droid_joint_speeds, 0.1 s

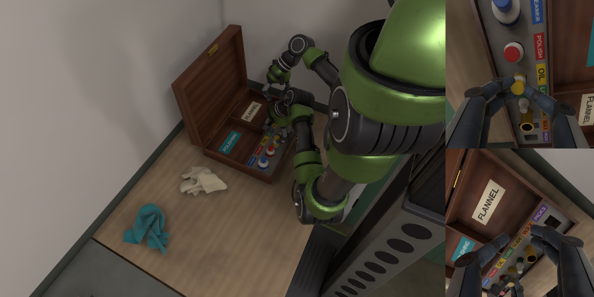R joints 24 -11 118 35 -87 120, 411 -300 119, -1 0 -100, -77 -64 0, 34, tips 0 -26 145, 12 25 146, -12 25 147. L joints -60 2 97 -26 -73 -132, 335 -146 79, -5 -1 -100, 97 -26 -5, 8, tips 0 13 144, 12 -16 146, -12 -9 146. Torso joints 736. Base. Camera 114 593 983, 33 -52 -79, -87 -49 -3

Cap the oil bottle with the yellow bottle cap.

[0.00, 0.00, 0.00, 0.00, 0.00, 0.00, 0.73, 0.000, 0.000, 0.000, 0.000, 0.000, 0.000, 0.000, 0.000, 0.000, 0.00, -0.01, -0.03, -0.01, 0.04, 0.02, 1.00, 0.000, 0.000, 0.000, 0.000, 0.000, 0.000, 0.000, 0.000, 0.000, 0.000, 0.000, 0.000, 0.00]
